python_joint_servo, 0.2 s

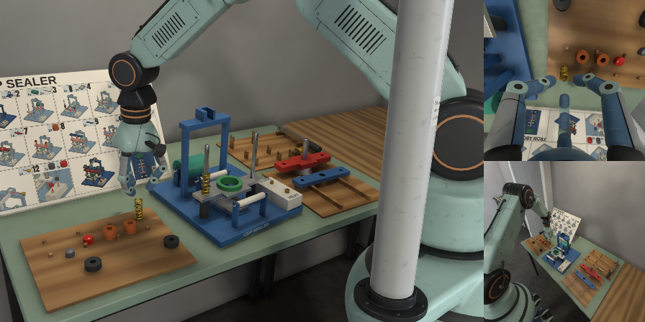R joints -30 42 86 -5 45 -31, 476 289 93, 0 0 -100, 43 90 0, 32, tips 0 -24 146, 21 12 146, -21 12 146. Torso joints 280. Base. Camera -325 650 571, 71 -57 -43, -60 -80 7
arm.servo_j([-0.526, 0.739, 1.505, -0.093, 0.786, -0.541])
arm.gripper.move(0.032)
arm.move_thumb(0.000, -0.024, 0.146)
arm.move_index(0.021, 0.012, 0.146)
arm.move_middle(-0.021, 0.012, 0.146)
torso.move(0.280)
base.move(0.000, 0.000, 0.000)

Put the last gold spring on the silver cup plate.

arm.servo_j([-0.525, 0.753, 1.509, -0.094, 0.764, -0.540])
arm.move_middle(-0.021, 0.013, 0.147)
